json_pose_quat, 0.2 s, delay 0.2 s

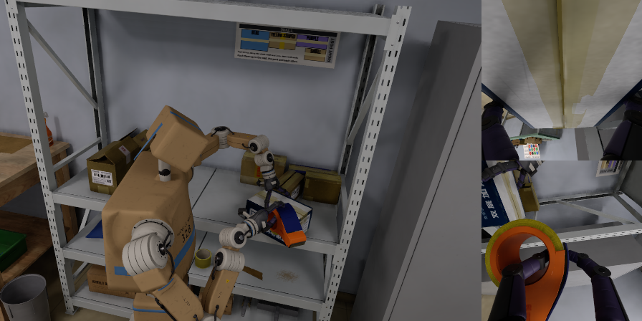R 422 53 297, 70 71 4, 9 -14 99, 20, tips 0 -23 145, 0 14 146. L 463 354 111, 37 -29 -88, 62 78 0, 126, tips 0 94 132, 0 -92 135. Base. Camera 245 -991 976, 2 90 -43, 100 2 7
{"right": {"position": [0.422, 0.053, 0.297], "rotation": [0.219, 0.316, 0.618, 0.686], "gripper": 0.020, "thumb": [0.000, -0.023, 0.145], "index": [0.000, 0.014, 0.146]}, "left": {"position": [0.463, 0.354, 0.111], "rotation": [0.228, 0.321, 0.916, -0.079], "gripper": 0.126, "thumb": [0.000, 0.094, 0.132], "index": [0.000, -0.092, 0.135]}, "base": [0.000, 0.000, 0.000]}

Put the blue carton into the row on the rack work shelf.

{"right": {"position": [0.422, 0.054, 0.297], "rotation": [0.219, 0.315, 0.618, 0.686], "gripper": 0.005, "thumb": [0.000, 0.007, 0.131], "index": [0.000, -0.022, 0.125]}, "left": {"position": [0.463, 0.355, 0.109], "rotation": [0.229, 0.321, 0.916, -0.079], "thumb": [0.000, 0.072, 0.143], "index": [0.000, -0.052, 0.150]}, "base": [0.002, 0.000, -0.013]}
